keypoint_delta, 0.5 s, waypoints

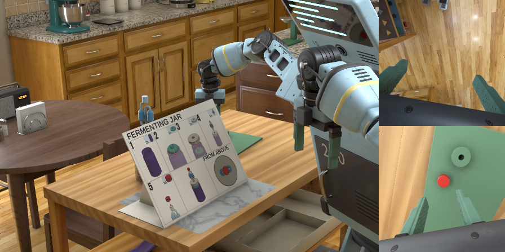R 58 795 2320, 0 100 -1, 99 0 -14, 48. L 263 532 1300, 0 100 0, 45 0 -89, 110. Base. Camera 886, -1 33 94, 100 3 0

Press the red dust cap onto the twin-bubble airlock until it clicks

R506522507500500502500500502 L501501500 B500500500
